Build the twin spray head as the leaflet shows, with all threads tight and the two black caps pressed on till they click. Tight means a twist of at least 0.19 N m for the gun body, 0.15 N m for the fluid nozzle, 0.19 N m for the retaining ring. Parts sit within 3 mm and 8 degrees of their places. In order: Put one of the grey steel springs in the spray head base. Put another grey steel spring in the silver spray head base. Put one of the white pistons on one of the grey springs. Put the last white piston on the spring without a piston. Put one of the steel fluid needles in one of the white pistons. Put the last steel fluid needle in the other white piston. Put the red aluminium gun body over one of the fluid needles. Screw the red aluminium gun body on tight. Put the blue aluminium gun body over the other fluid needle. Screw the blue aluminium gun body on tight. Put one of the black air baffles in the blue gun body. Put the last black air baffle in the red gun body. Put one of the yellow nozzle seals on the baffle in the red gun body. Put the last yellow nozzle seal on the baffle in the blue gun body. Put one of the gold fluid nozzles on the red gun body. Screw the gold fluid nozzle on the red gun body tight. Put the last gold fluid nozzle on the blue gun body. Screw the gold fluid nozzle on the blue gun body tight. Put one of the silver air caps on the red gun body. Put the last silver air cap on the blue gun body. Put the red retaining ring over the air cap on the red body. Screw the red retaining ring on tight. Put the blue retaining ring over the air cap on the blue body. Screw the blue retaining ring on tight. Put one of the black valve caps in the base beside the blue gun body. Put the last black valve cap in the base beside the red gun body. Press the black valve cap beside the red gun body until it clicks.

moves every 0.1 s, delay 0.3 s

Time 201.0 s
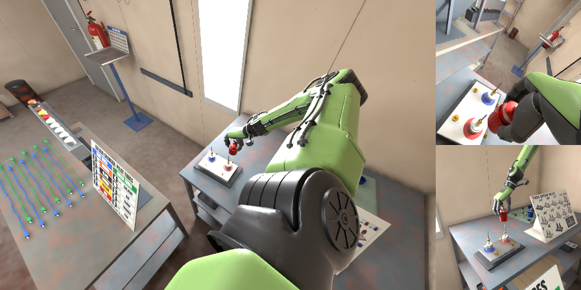C550 R520664382500600499419501558037t514521624i523572625m506573626r490543556e572559336 E448550

R496499497
Rt502514498m500493498
hold
hold
hold
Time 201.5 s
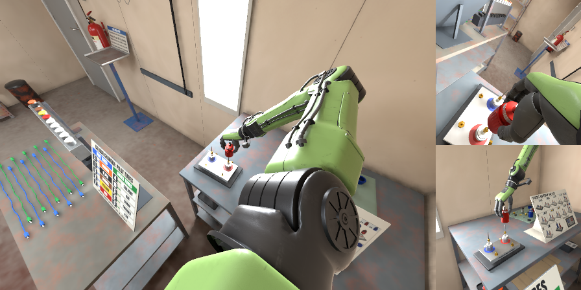C550 R515664379500600499417501555037t514521624i523572625m506573626r490543556e571558338 E448550

R499499500
hold
hold
R499499500
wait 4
R500502500
R500508500e500509500
R500517500e501517499
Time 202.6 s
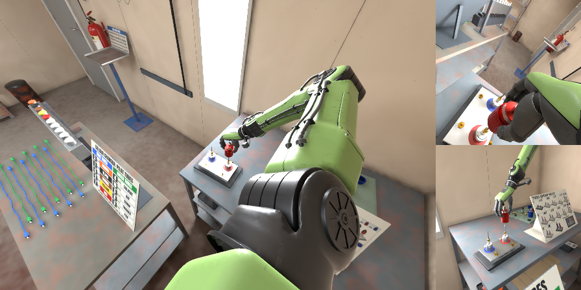C550 R515663379500600499417501555037t514520625i523572625m506572625r490543556e571558338 E448550

R499523500e501523499
R499525500e501524500
R499521500e499522500
R499513500e499514500
Re500506500
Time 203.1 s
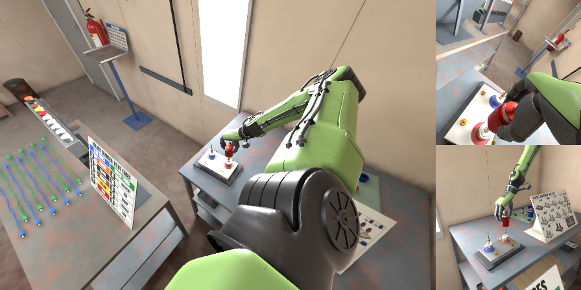C550 R515664379500600499417500555037t514520625i523572625m506572625r490543556e571557337 E448550

hold
R500499499
hold
hold
R500502500
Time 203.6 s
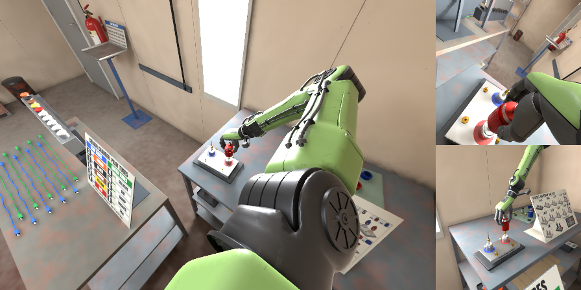C550 R515663379500600499417500555037t514520625i523572625m506572625r490543556e571558338 E448550

R500507500e500508500
R500512500t502515497i500493499e500513500
R499513500e500515500
R499509500e500510500
hold
hold
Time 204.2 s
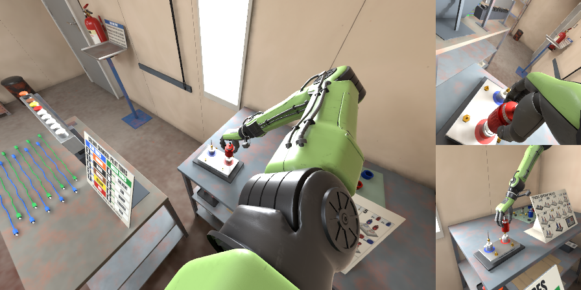C550 R515664379500600499417501555037t514520625i524572625m506572625r490543556e571558338 E448550

hold
R500502499e500503500
R500509500e500509500
R500514500e500515500
R499514500e500514500
